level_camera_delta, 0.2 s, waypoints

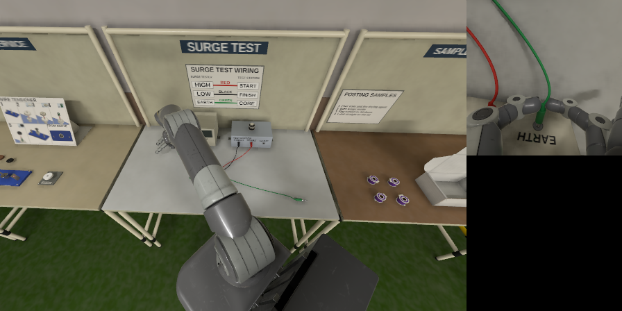R -347 858 791, -2 99 17, -99 0 -12, 6, tips 0 -17 159, 30 125 157, 0 12 161, -30 125 157. Base. Head -45 50. Camera 895, 0 77 64, 100 0 0

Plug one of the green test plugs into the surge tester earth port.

R500501503500500500496t500499499i500500500m500494499r500500500 B500500500 E500500
